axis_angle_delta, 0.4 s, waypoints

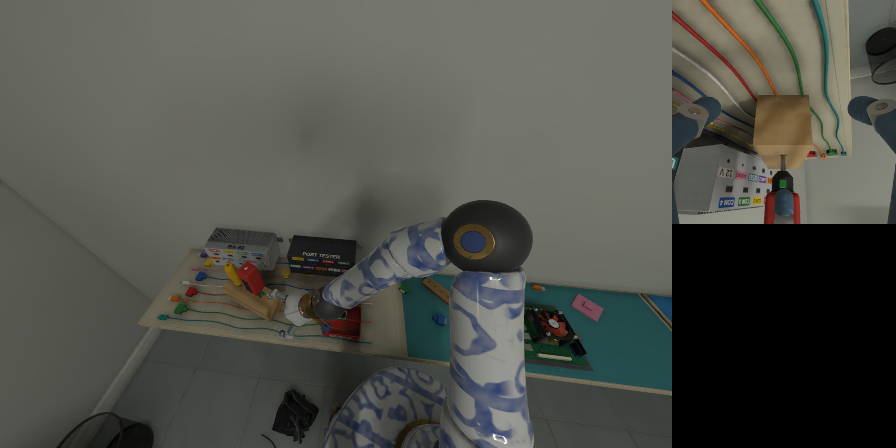R 218 448 89, 3 62 -79, -85 43 31, 111, tips 0 -63 146, 55 32 146, -55 32 147. Base. Head 25 45. Camera 13 185 754, 64 30 -71, 42 -91 0

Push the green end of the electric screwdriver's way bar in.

position: 0.2 2.3 -1.4; rotation: 0.10 0.18 -0.98 0.6; gripper: 11.1; thumb: 0.0 0.0 0.0; index: 0.0 0.0 0.0; middle: 0.0 0.0 0.0
base: 0.0 0.0 0.0
head: -0.2 0.0
